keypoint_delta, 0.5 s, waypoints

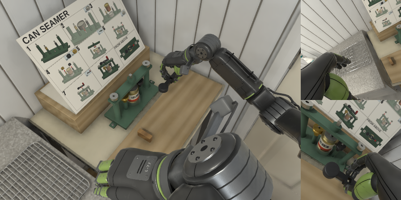R 74 701 625, -1 100 0, -82 -1 57, 18, tips 15 32 124, 24 65 125, 6 66 125, -10 40 57, -21 40 52. L -20 428 137, 0 100 0, 92 0 -39, 96, tips 15 12 123, 21 -106 124, 4 -106 125, -13 -107 122, -28 -104 102. Base. Camera 825, -1 80 60, 100 1 0

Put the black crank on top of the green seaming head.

R409434484490500507515501491t503526489i498487496m500487495r500501499l500501499 L499500499501500501501500501 B500500500
